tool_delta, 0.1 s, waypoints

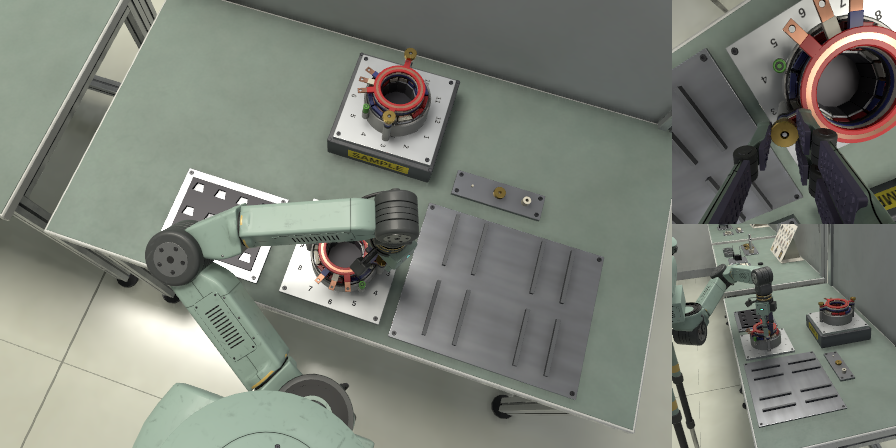R 90 1078 286, 0 100 0, -67 0 74, 23. Base. Camera 1193, 0 95 31, 100 0 0

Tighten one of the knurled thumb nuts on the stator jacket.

R499500499500500499513 B500500500
